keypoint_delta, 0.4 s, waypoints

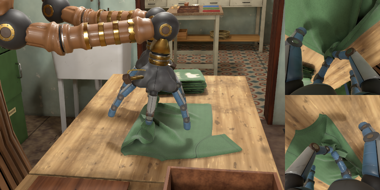R 6 437 1000, -17 98 4, 9 -2 100, 0, tips 0 -12 174, 116 0 177, 0 7 171, -116 0 177. L 20 453 1243, -8 100 2, -23 0 -97, 1, tips 0 12 174, 115 0 177, 0 -8 173, -116 0 177. Camera 500, -1 34 94, 100 3 0

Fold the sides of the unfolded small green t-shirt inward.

R505500498500500500500500500t500515490i500500500m500480485r499500499 L501501501501500504498500495t500484489i501500500m500523483r500500500
